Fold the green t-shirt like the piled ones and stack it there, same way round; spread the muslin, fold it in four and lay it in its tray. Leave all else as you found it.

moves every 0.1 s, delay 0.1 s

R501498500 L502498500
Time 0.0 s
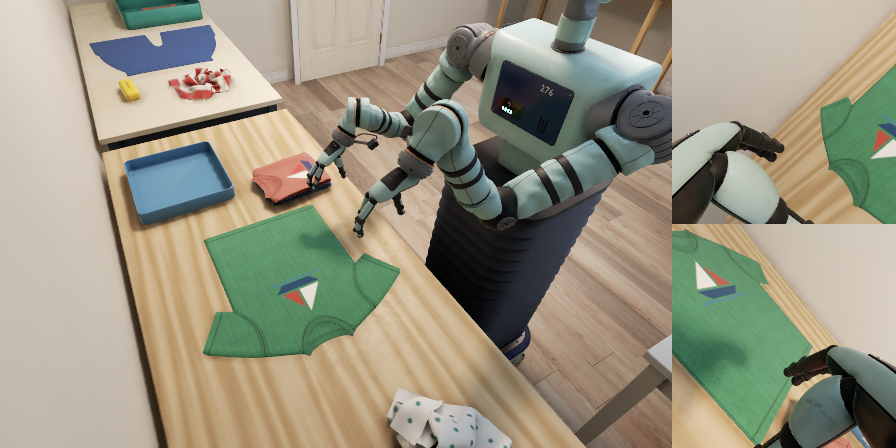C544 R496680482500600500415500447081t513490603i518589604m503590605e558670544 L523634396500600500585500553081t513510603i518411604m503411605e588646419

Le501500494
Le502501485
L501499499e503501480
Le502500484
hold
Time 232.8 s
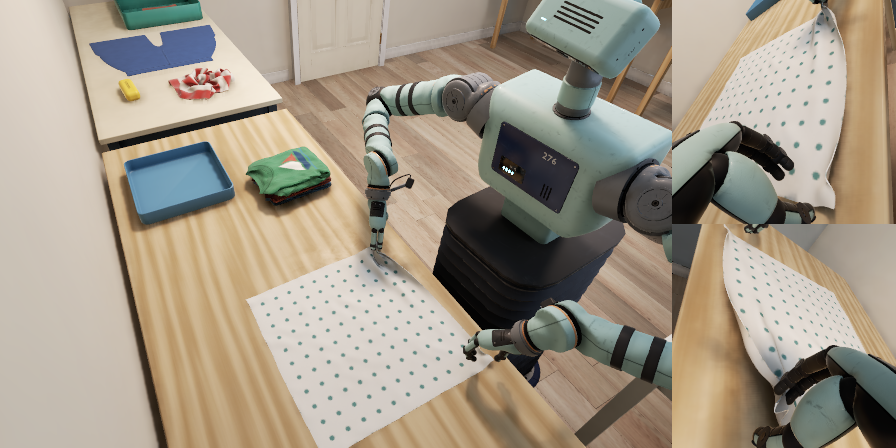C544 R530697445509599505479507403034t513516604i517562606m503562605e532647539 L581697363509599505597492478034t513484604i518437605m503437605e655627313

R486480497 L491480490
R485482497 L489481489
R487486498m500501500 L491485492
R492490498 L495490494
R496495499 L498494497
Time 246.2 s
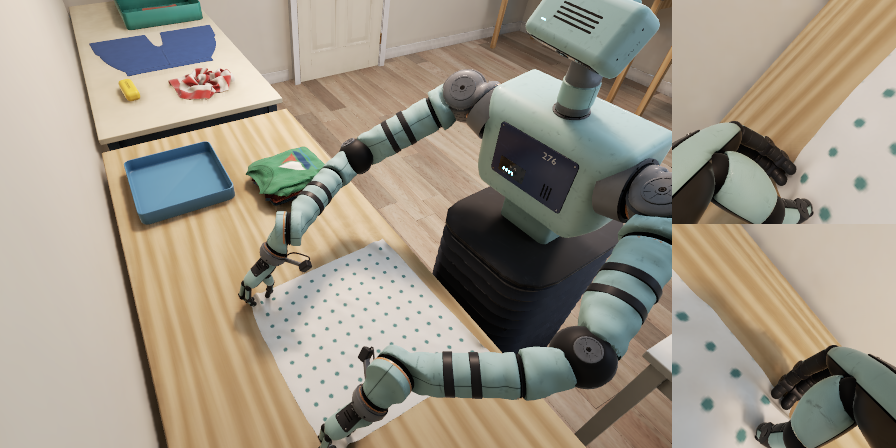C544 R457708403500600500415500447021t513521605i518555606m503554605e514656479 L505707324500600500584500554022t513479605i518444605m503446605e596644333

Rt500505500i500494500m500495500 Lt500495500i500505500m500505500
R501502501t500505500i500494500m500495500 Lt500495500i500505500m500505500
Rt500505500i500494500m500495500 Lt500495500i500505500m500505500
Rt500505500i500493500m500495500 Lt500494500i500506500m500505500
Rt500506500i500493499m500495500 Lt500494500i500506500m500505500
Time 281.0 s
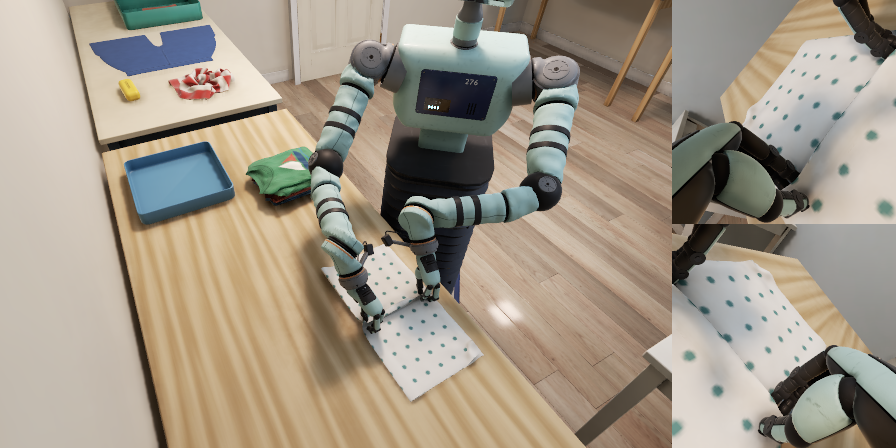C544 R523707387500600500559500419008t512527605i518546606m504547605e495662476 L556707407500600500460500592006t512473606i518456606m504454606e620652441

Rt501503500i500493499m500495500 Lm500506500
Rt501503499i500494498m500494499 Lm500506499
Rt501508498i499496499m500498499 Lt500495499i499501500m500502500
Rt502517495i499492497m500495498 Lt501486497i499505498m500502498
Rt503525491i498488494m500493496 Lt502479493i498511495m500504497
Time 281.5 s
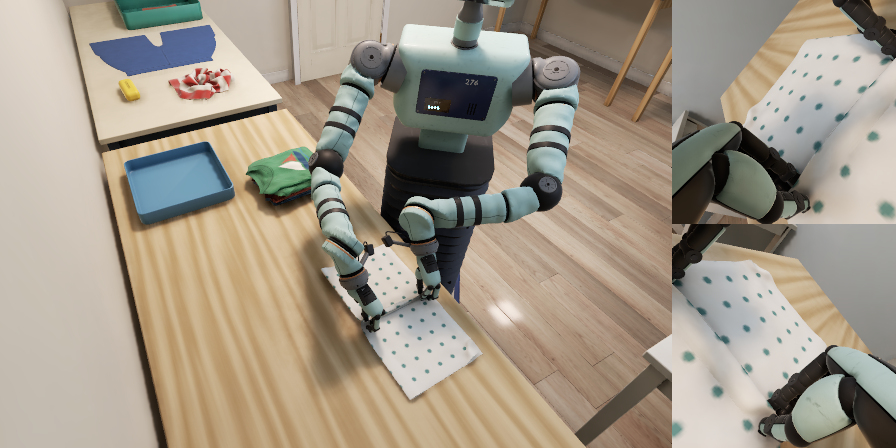C544 R523707387500600500559500419003t512526605i518541605m504544605e495662476 L556707407500600500460500592003t512474605i518459605m504459606e620652441

Rt503526490i498487494 Lt503474490i498514493m500507496
Rm500494497
Rt502525490
hold
Ri497486493
R500502502 L501500501
R500500501 L501498501501500500500
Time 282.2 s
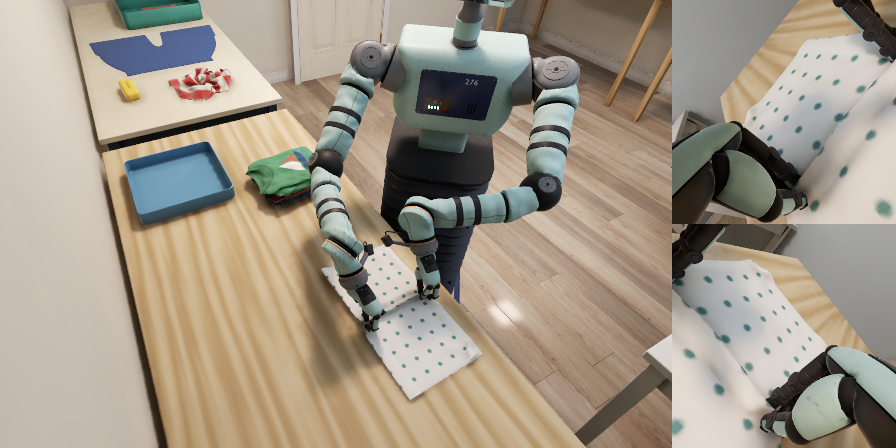C544 R523707387500600500559500419000t512529605i518541605m503542605e495662476 L556707407500600500460500592001t512472605i518459605m502459605e620652441

R500496501 L501495500
R500492502 L501491500499500499500
R501487502499500499500 L501487501
R501483502 L501483502
R501480501498500499500 L502481502498500499500
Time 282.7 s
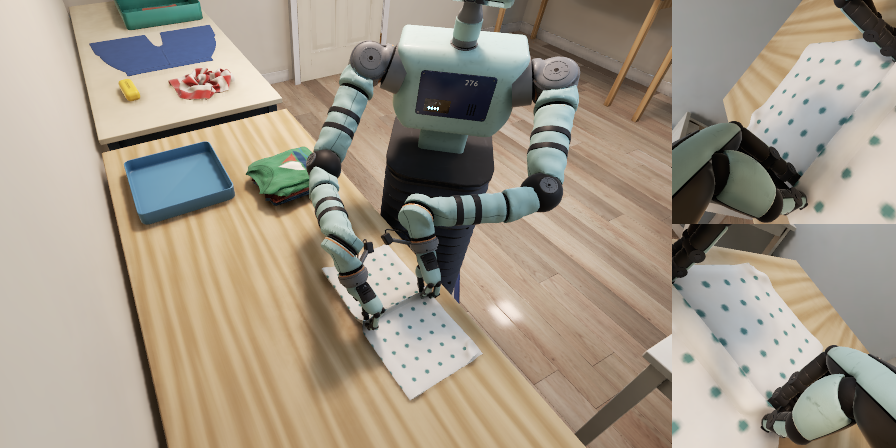C544 R523704387501600499559499419000t512529605i518541605m503542605e493661477 L556703407501600500460501592001t512472605i518459605m502459605e620650440

R501478501 L502479501
R501477501498500499500 L501477500498500499500
R501476501497500498500 L501475500497500498500
R501475501496499498500 L501475501496500498500
R500475501496500498500 L500475502496500497500
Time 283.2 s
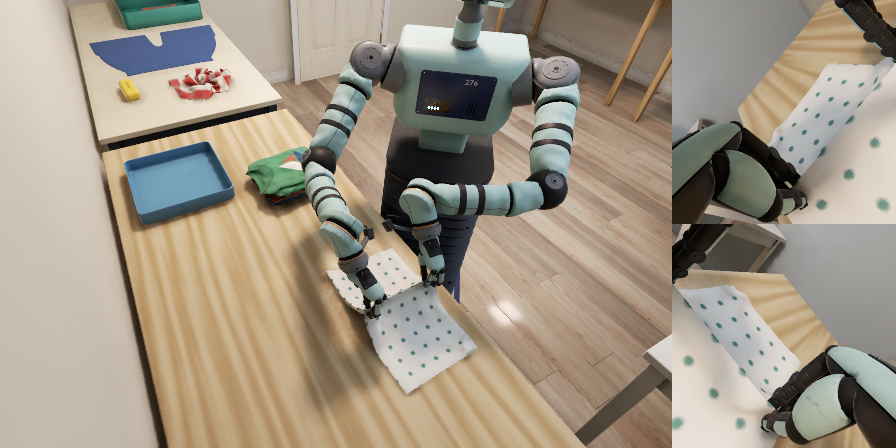C544 R523692387503600495559494420000t512529605i518541605m503542605e489659477 L556691406503600495460506591001t512472605i518459605m502459605e620646438

R501475501496500497500 L500475502496499497500
R501476501496500497500 L501476501495499497500e495484495
R501476501495500497500 L501476501495500497500e495476492
R501475501494500496500 L499475502495501497500e493462490
R501475502494500496500 L499475503495501496500e488430488
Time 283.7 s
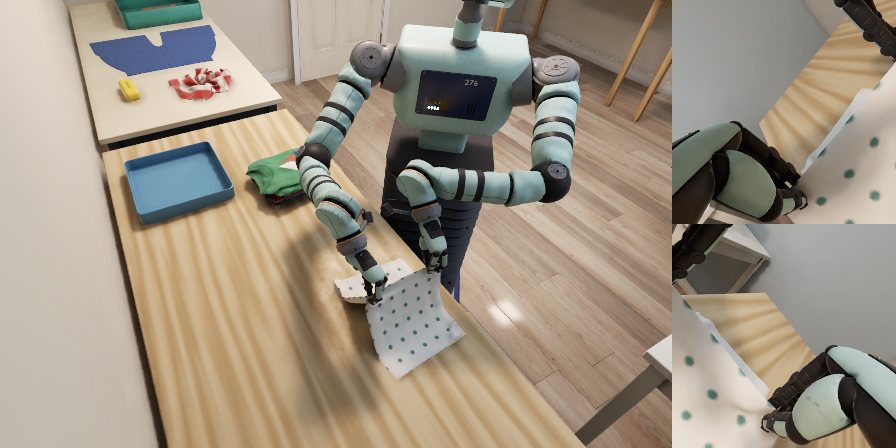C544 R523679387509599486558483421000t512529605i518541605m503543605e486658478 L556678406509599486460516590001t512472605i518459605m502459605e617634435

R500476502495500497500 L501475502495500496500e485424494
R500476501495500497500 L503474499495499497500e486440502
R501475501495500497500 L502474500496499497500e489455506
R501476502495500497500 L502475500496500497500e490467507
R501476501495501497500 L501475500496501497500e494476506
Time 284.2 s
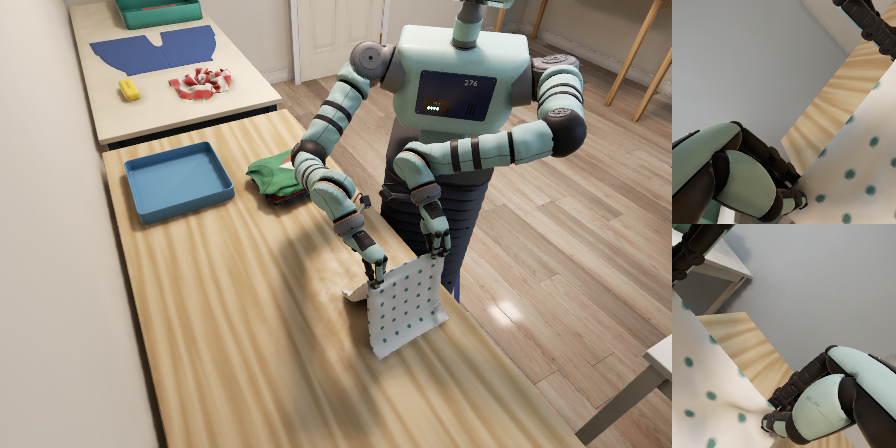C544 R523666387515596476557472423000t512529605i518541605m503543605e483656479 L556665406515596476462528588001t512472605i518459605m502459605e610602435

R500476501495502497500 L501476500495501497500e497482505
R500477502495502497500 L501477499495502497500
R500478502495502498500m501493496 L500478499496502497500
R499479501496502498500 L500479499496502498500
R499481501496502498500 L501482499496502498500
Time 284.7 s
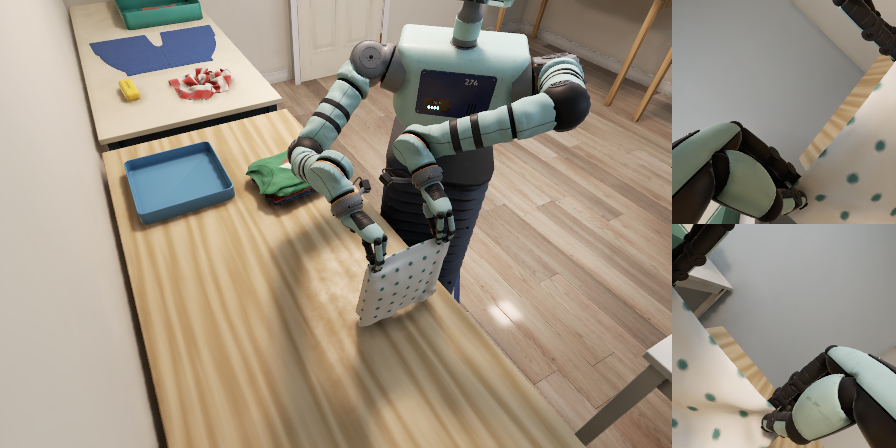C544 R522654386519592467553462424000t512529605i518541605m503543605e481655479 L556653405519593468467537587001t512472605i518459605m502459605e609593437

R500484502497502498500 L501484499497502498500
R500487502497501499500 L501487500497502499500
R501490501498501499500 L501490501
R501493501 L501493500499500499500
R501495501499500500500 L502495500499500499500
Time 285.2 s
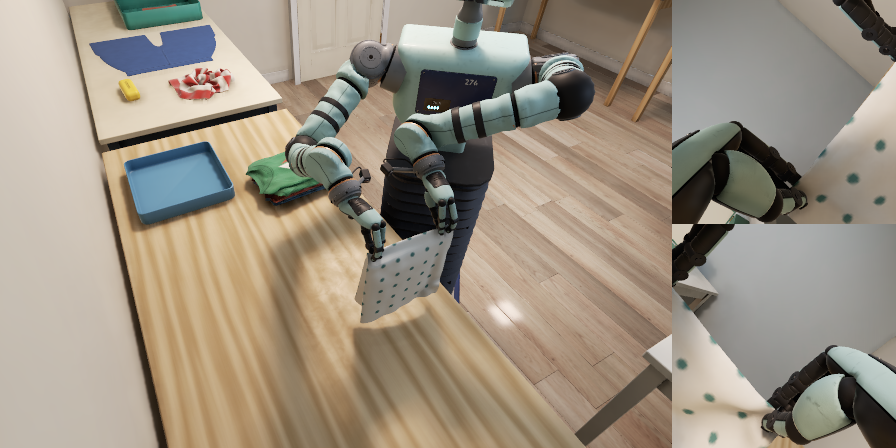C544 R522647387521590462549457424000t512529605i518541605m503543605e480654480 L556646404520590463470542586001t512472605i518459605m502458605e610589438

hold
hold
hold
hold
hold
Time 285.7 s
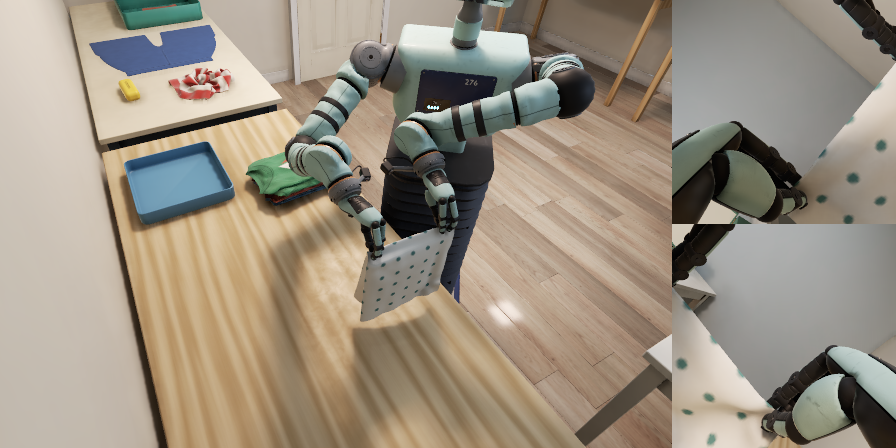C544 R522647387521590461549456425000t512529605i518541605m503543605e480654480 L556646404521590462471543585001t512472605i518459605m502458605e610589438

R502498501
L502499502
hold
hold
hold
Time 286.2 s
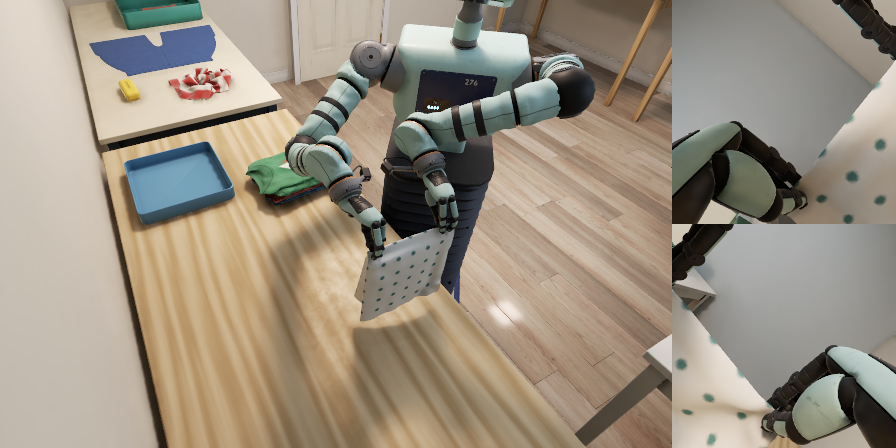C544 R522647387521590462549456425000t512529605i518541605m503543605e480654480 L556646404521590462471543585001t512472605i518459605m502458605e610589439

hold
hold
hold
hold
hold
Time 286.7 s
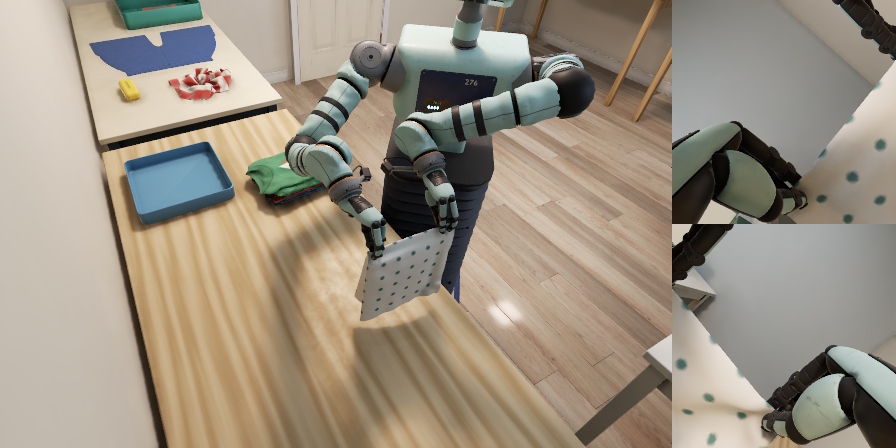C544 R522647386521590462549456425000t512529605i518541605m503543605e480654480 L556646404521590462471543585001t512472605i518459605m502458605e610589439

hold
hold
R502497501500501500500 L502498499499502501500
R502496500499503500500 L503497497498503501500
R502494499498504501500 L505495494498504501500
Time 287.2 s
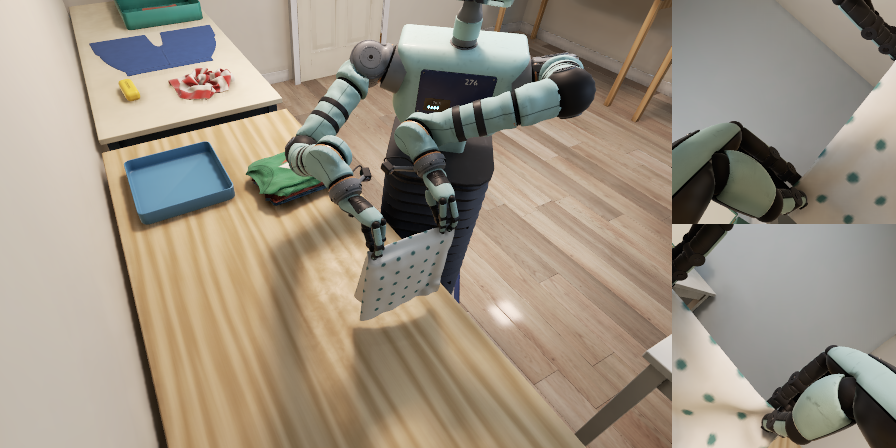C544 R522646386520590461548456424000t512529605i518541605m503543605e480654480 L556646403520590461472543586001t512472605i518459605m502458605e611589438

R502492497498505500500 L505493491498505500500
R502490495498507499500 L506491488498507499500
R502489495497509499500 L507489484497508499500
R503488494496510500500 L508488481496510499500e526511490
R504488492496511500500 L508488479496511500500e526514490
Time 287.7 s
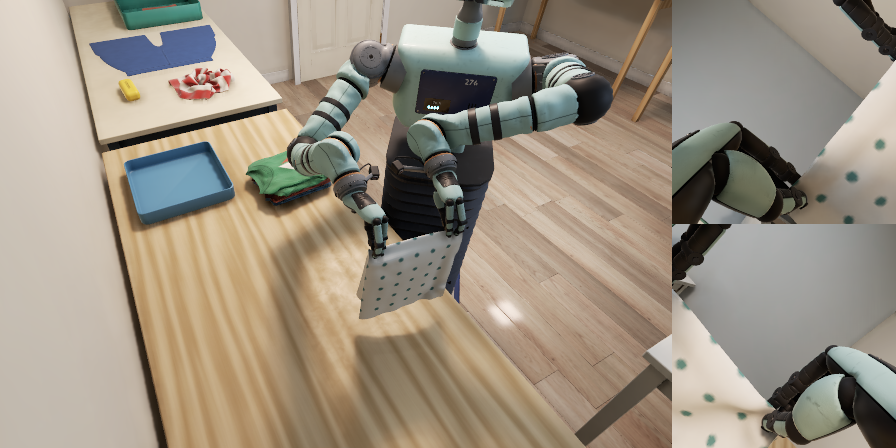C544 R522642384516588455537452420000t512529605i518541605m503543605e482654478 L559642396516588455483547586001t512472605i518459605m502458605e621592434

R504488492496511499500 L509489477495511500500e527511492
R504487492495511499500 L508489477495511499500
R505488492495511500500 L507489478495511499500
R504490492495510500500 L507490478494511500500
R505492492494510500500 L506491478494510500500
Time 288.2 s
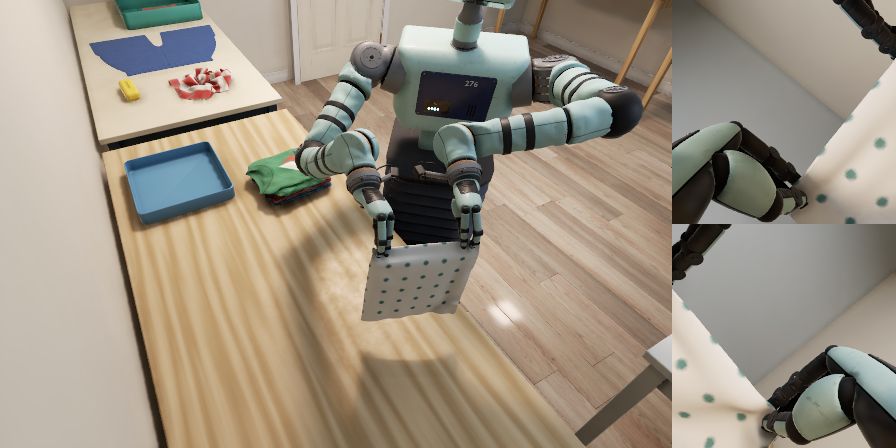C544 R524636378507584446520446419000t512529605i518541605m503543605e489655473 L562636383507584445502555584001t513472605i518458605m502458605e634595431

R505492491494510500500 L506493478495510500500
R505492491494510500500 L506494478494510501500
R506493491494510501500 L506493478494510501500
R506494491494509501500 L506494479494510501500e513499501
R506494491494509501500 L505495480494509501500e511500501
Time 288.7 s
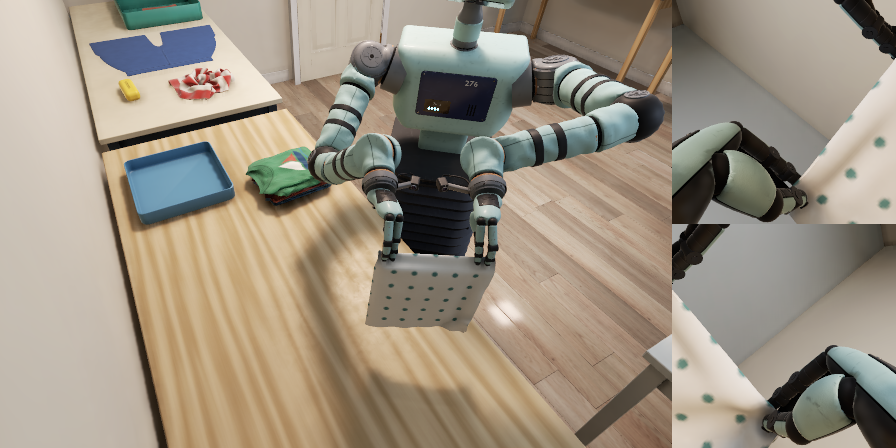C544 R526633372496577437505437422000t511529605i518541605m503543605e497656470 L565633369496577437517563576001t513472605i518458605m502459605e643596432

R505495492494508501500 L504495482494508501500
R504497493495507501500 L503497484495507501500
R504496495496505501500 L503497487496505501500
R503497497497504501500 L503498490497504501500
R501498498497503501500 L501498494498503501500
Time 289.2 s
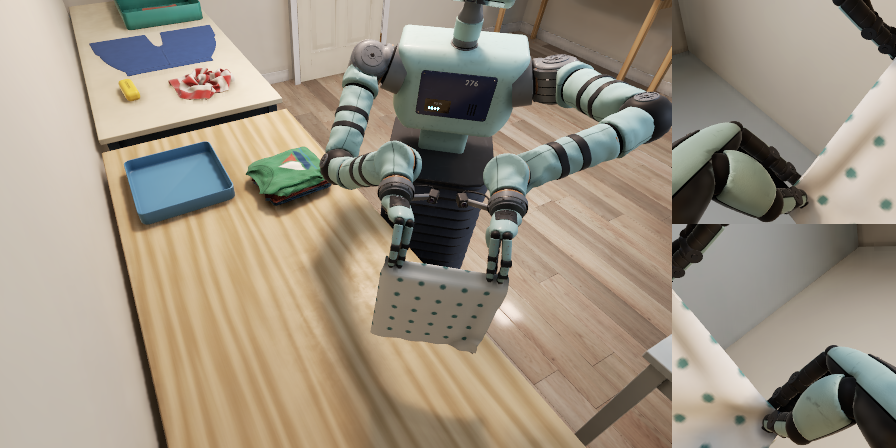C544 R528631367486571431497430428000t511529605i518541605m503543605e504656468 L567631360487571431525570567001t513472605i518458605m502459605e647598432

R500498499 L501498497498502501500
R500498501499501500500
L500498501
hold
hold
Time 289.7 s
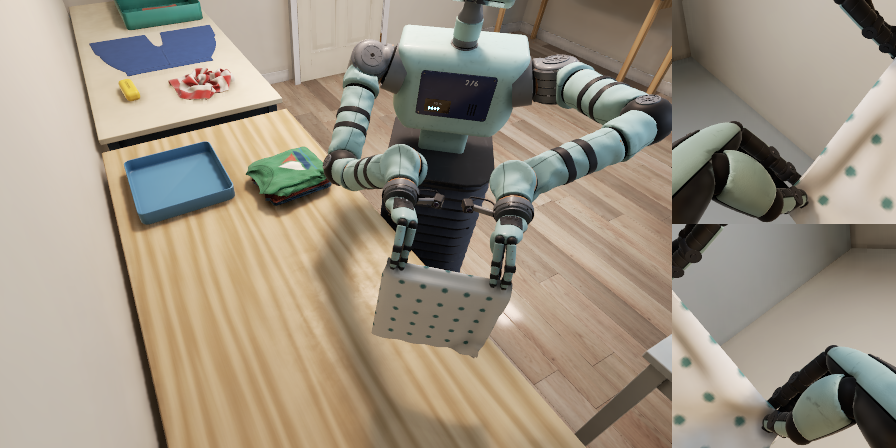C544 R529631366484570430495429430000t511529605i518541605m503543605e505656468 L567631358484570430526571565001t513471605i518458605m502459605e648599432

hold
hold
hold
B500499499
B497496492
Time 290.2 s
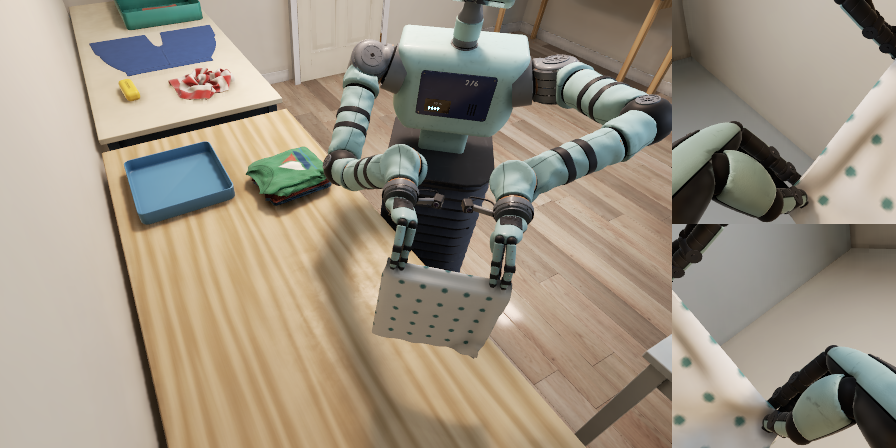C544 R529631367484570430495429430000t511529605i518541605m503543605e504656468 L567631358484570430526571565001t513471605i518458605m502459605e647599431

B491489478
B484481462
B478474449
B474470440
B471467434
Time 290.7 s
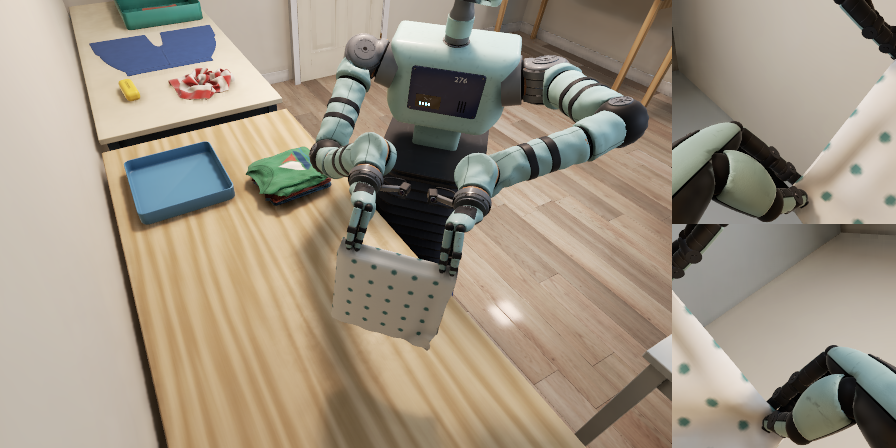C544 R500631385475570433486429431000t511529605i518541605m503543605e487657493 L537631371475570433535571561001t513471605i518458605m502459605e622598435

B470466431
B471467432
B473470438
B477474448
B483480460
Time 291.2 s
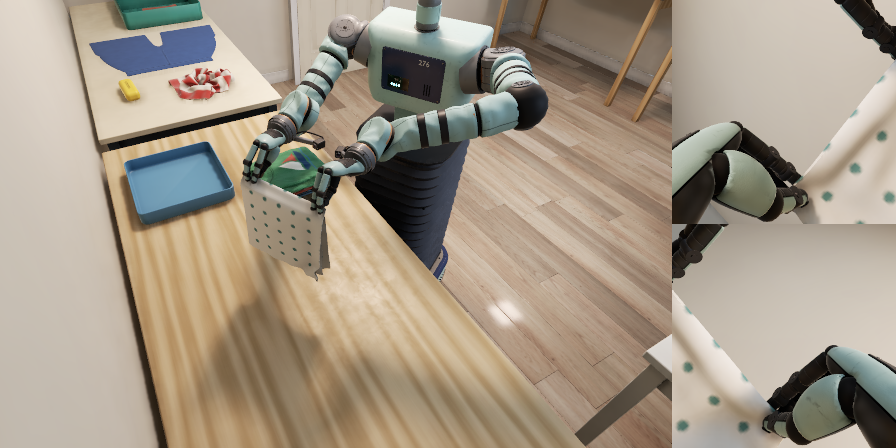C544 R453631430460570441469429437000t511529605i518541605m503543605e468656536 L485631408459570441549571550000t514471605i518458605m502459605e585599447

B490487475
B496494489
B499493489
B500485476
B500475461
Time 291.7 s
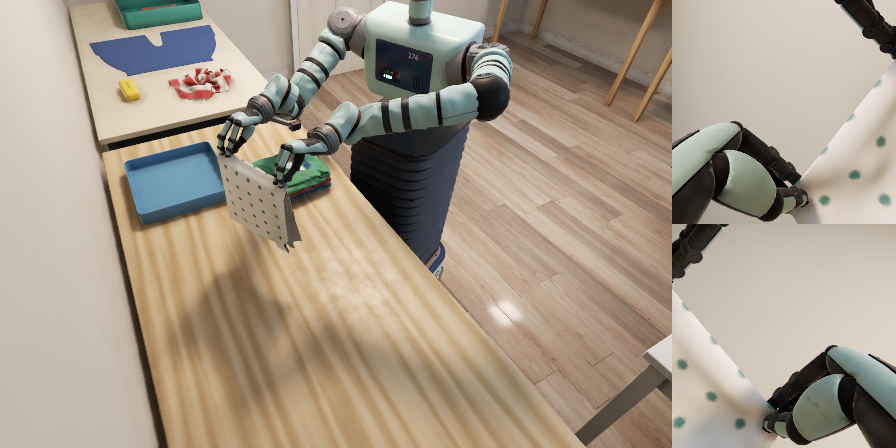C544 R440631445454570445464429439000t511529605i517541605m503543605e462656550 L470632420454570445552571547000t514471605i518458605m502459605e572599452

B500466449
B499459439
B498455433
B498455432
B498458435
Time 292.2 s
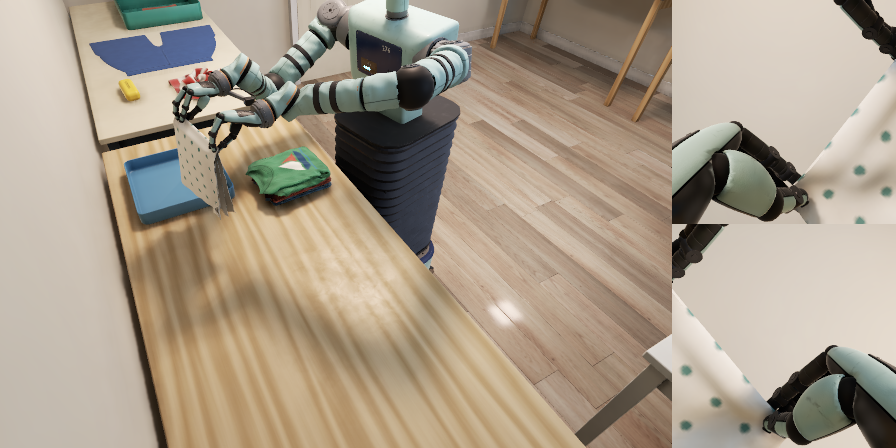C544 R398631492444570456451429449000t510529605i517541605m503543605e444656590 L423631461444570456562571533000t514471605i518458605m502459605e528599468

B498462442
B499469453
B500478467
B500488483
hold
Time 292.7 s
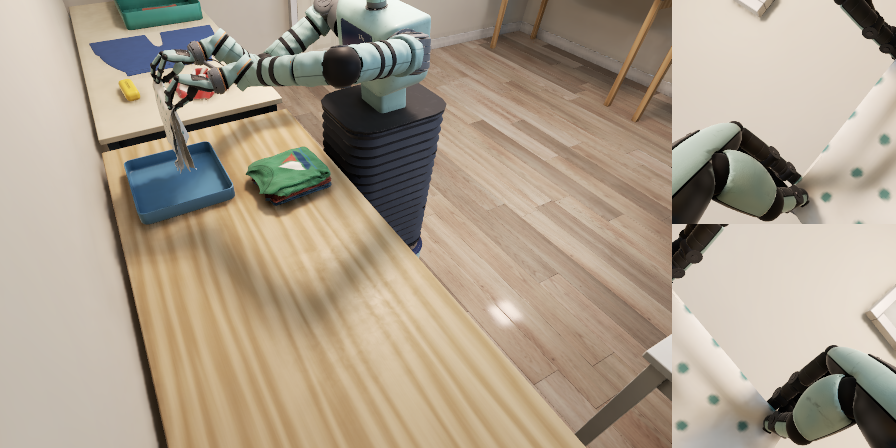C544 R375631534437570466443429459000t510529605i517541605m503543605e437656617 L393631500437570466567571522000t514471605i518458605m502459605e502599485

hold
hold
hold
hold
hold
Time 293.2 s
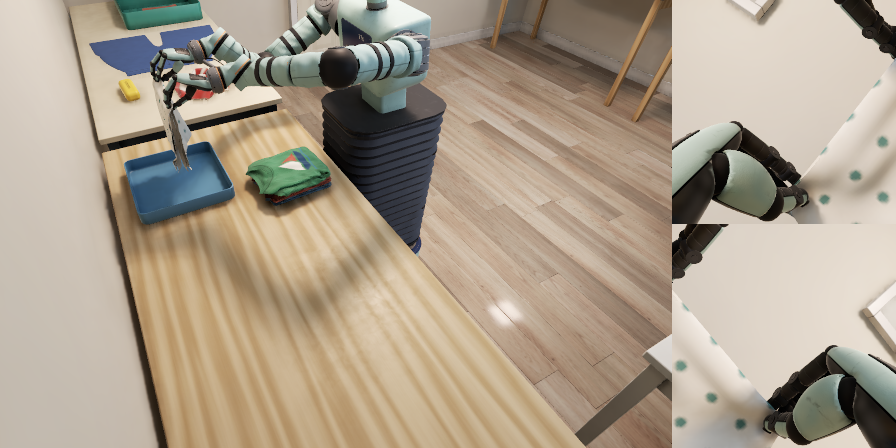C544 R376631533436570467443429458000t510529605i517541605m503543605e437656617 L394631498436570467567571522000t514471605i518458605m502459605e502599485

R501498501
hold
hold
hold
hold
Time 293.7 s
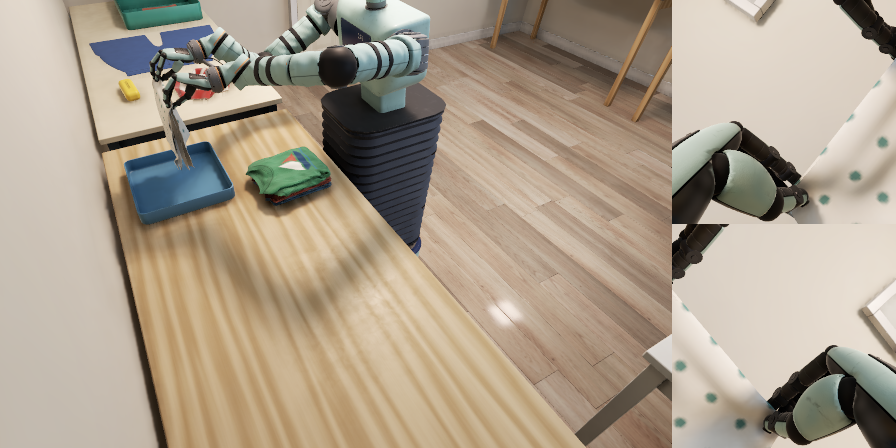C544 R375631533437570467443429459000t510529605i517541605m503543605e437656617 L394631498436570467567571522000t514471605i518458605m502459605e502599485

hold
hold
hold
hold
hold
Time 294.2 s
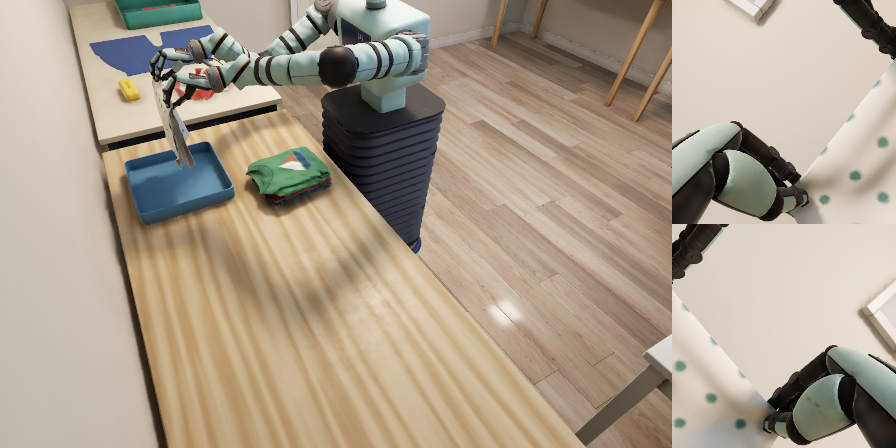C544 R375631533437570467443429459000t510529605i517541605m503543605e437656617 L394631499436570467567571522000t514471605i518458605m502459605e502599485

hold
hold
hold
hold
hold
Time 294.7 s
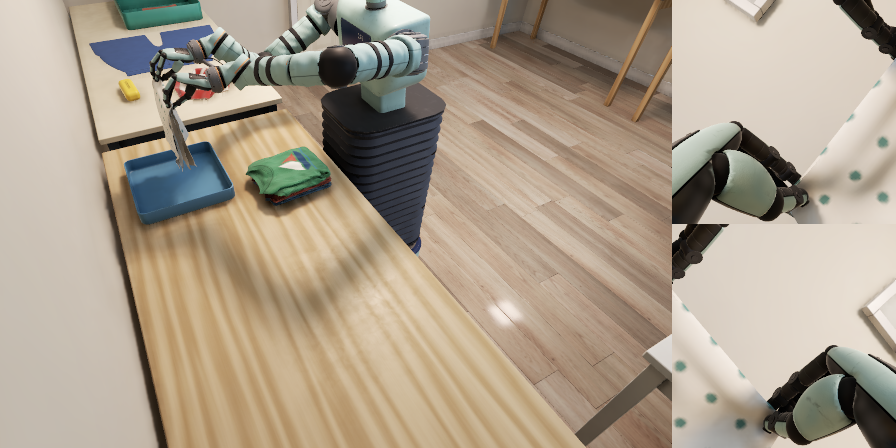C544 R375631533437570467443429459000t510529605i517541605m503543605e437656617 L394631499436570467567571522000t514471605i518458605m502459605e502599485

hold
hold
hold
hold
hold
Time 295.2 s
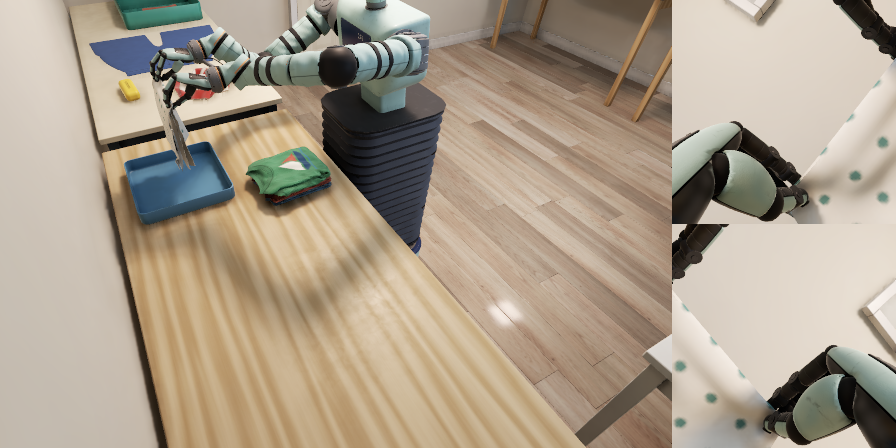C544 R375631533437570467443429459000t510529605i517541605m503543605e437656617 L394631499436570467567571522000t514471605i518458605m502459605e502599485

R501499501 L501499501
R501505501e508512491 L500505502e499536492
R500514500e516528480 L500514502e499577487
R499522499e517536476 L500522498500500500500e498596492
R500522499e517536476 L500523496500500500500e497596501
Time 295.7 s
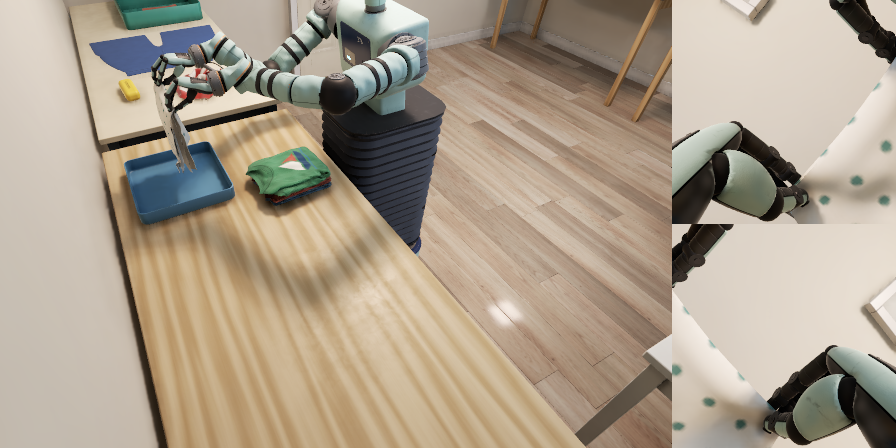C544 R375637533437570467443429458000t510529605i517541605m503543605e443667611 L393638500437571467568570522000t514471605i518458605m502459605e502625481

R501517501e515531476 L501517498e495589511
R503507503e513522478 L503507501e493577520
R504498503e511509483 L504498501499499502500e494554524
Re506500491 Le497525516
R502496502
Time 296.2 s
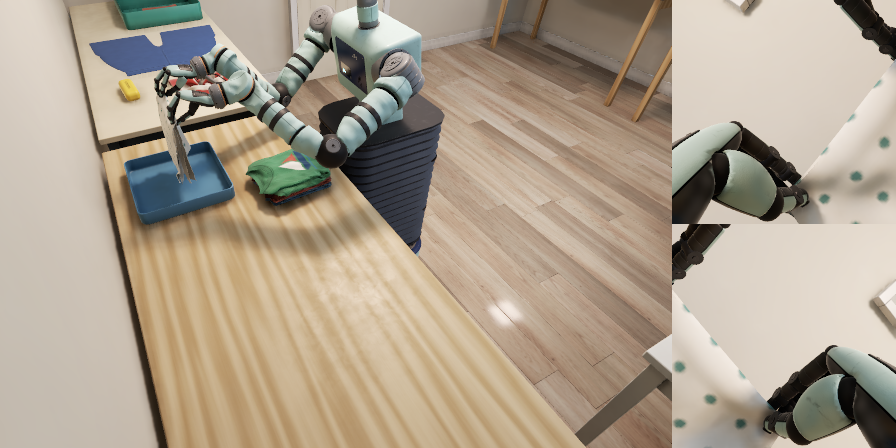C544 R375642533437570466443429459000t510529605i517541605m503543605e450677601 L394642499437570467567571522000t514471605i518458605m502459605e499659489

R501499501
hold
hold
hold
hold
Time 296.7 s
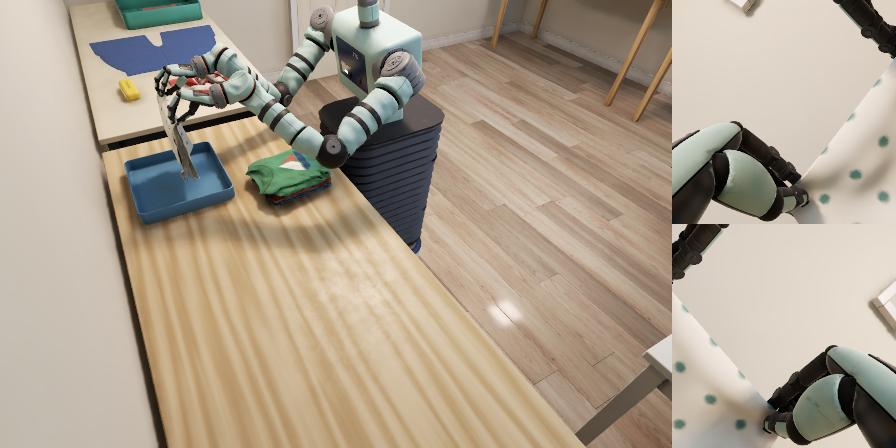C544 R375642533437570467443429459000t510529605i517541605m503543605e450677601 L394643499437570467567571522000t514471605i518458605m502459605e499659489

hold
hold
hold
hold
hold
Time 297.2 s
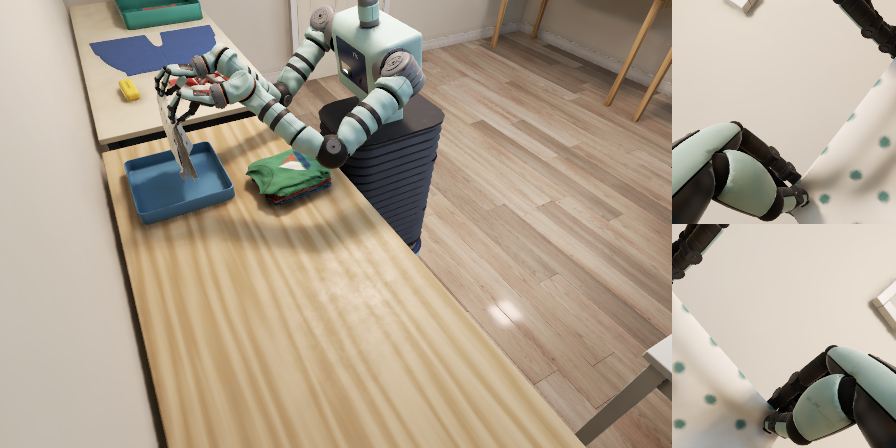C544 R375642533437570467443429459000t510529605i517541605m503543605e450677601 L394642499437570467567571522000t514471605i518458605m502459605e499659489

hold
hold
hold
hold
hold
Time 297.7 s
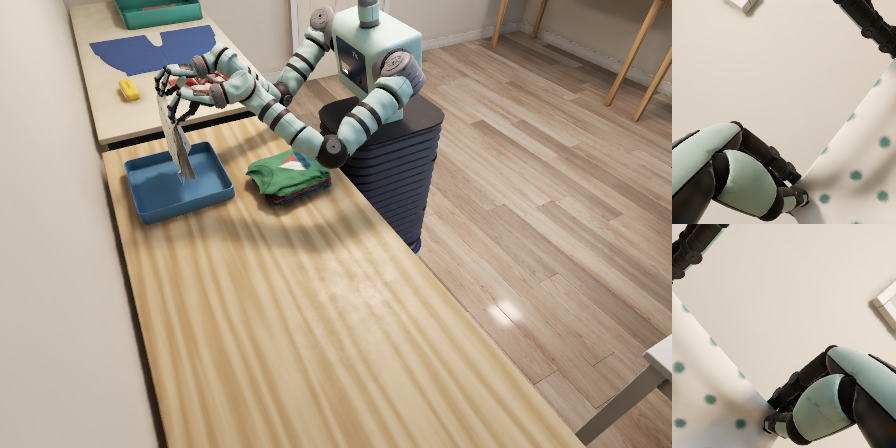C544 R375642533437570467443429459000t510529605i517541605m503543605e450677601 L394642499437570467567571522000t514471605i518458605m502459605e499659489

L501498501e501491494
Le503476485
Le503466481
Le503463482
Le502462485
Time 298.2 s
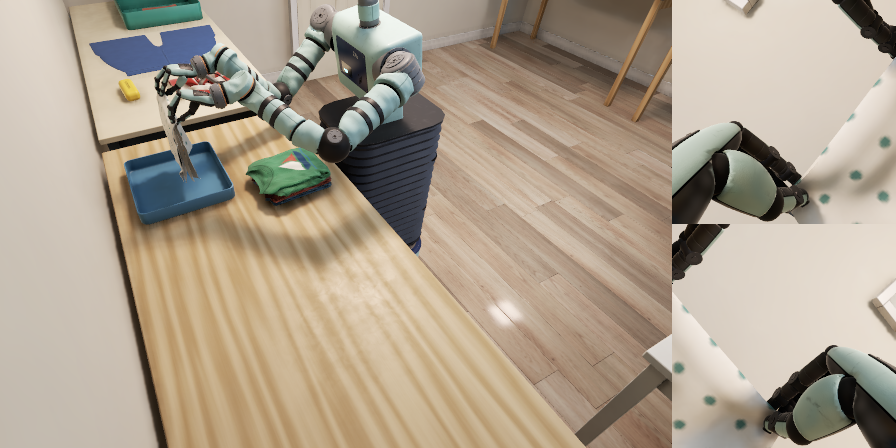C544 R376642533437570467443429459000t510529605i517541605m503543605e450677601 L394642499436569466566571522001t514471605i518458605m502459605e500646482

L501498501e501461489
L501498501e501469494
Le500485498
hold
hold
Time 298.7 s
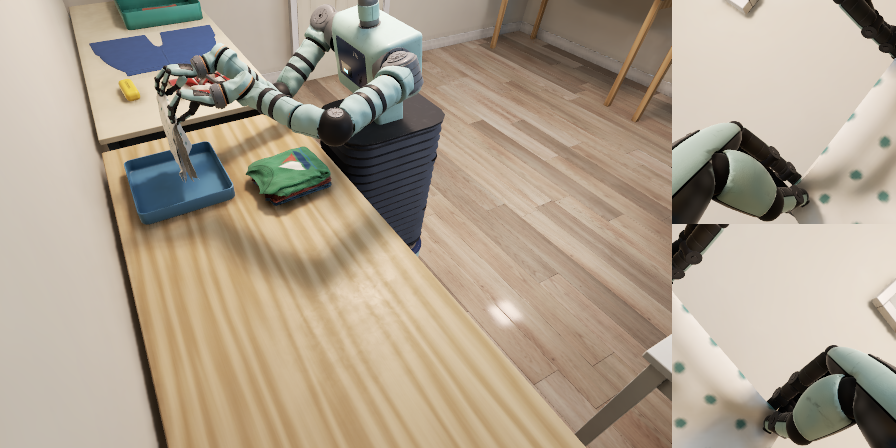C544 R376642533437570467443429459000t510529605i517541605m503543605e450677601 L394643499437570467567571522001t514471605i518458605m502459605e501634479

hold
hold
hold
hold
hold
Re493498507
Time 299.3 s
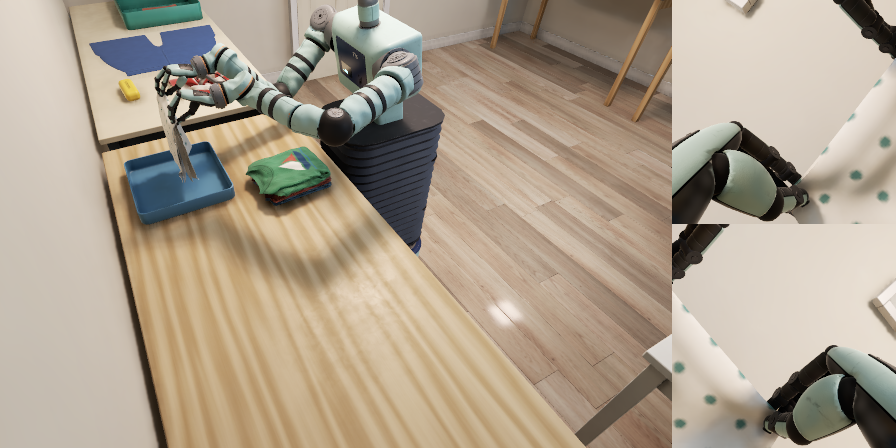C544 R376642533437570467443429459000t510529605i517541605m503543605e450677601 L394642499437570467567571522001t514471605i518458605m502459605e501634479

Re479495520
Re469491530
Re466486532
Re466480532
Re468475531
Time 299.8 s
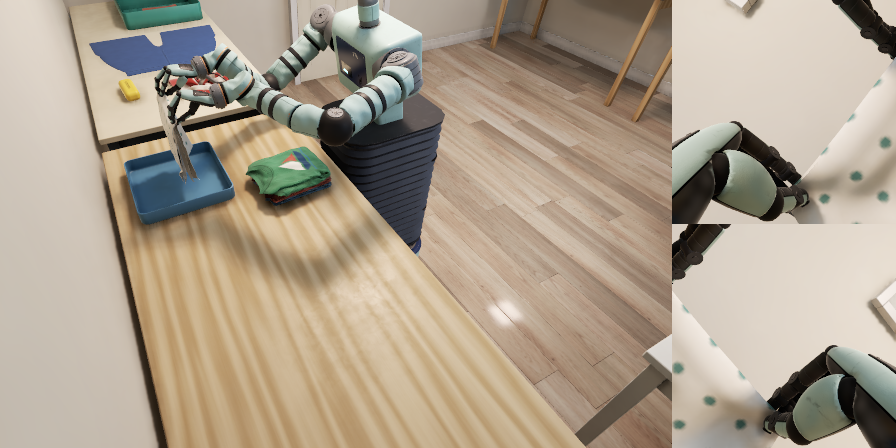C544 R375642533436569467444428459000t510529605i517541605m503543605e435671615 L394643499437570467567571522001t514471605i518458605m502459605e501634479

Re471470528
Re478472522
hold
hold
R501498501
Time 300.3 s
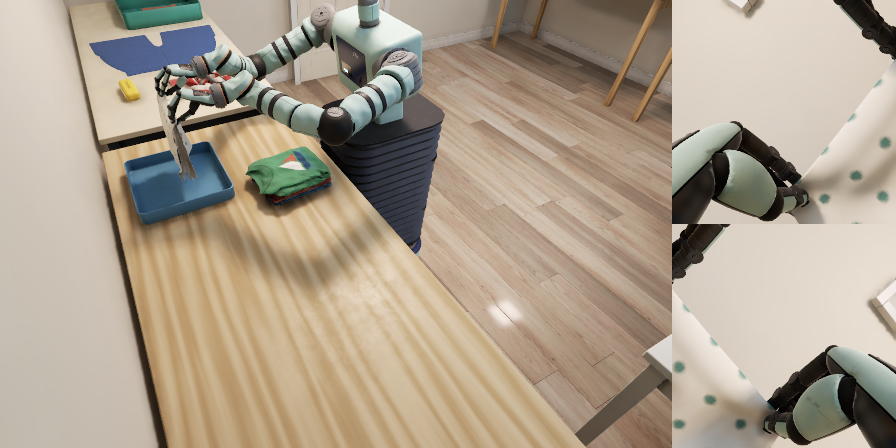C544 R375642533436570467443429459000t510529605i517541605m503543605e426661624 L394642499437570467567571522001t514471605i518458605m502459605e501634479

hold
hold
hold
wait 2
R499499500 L500498500
R497500498 L498498499500500501500
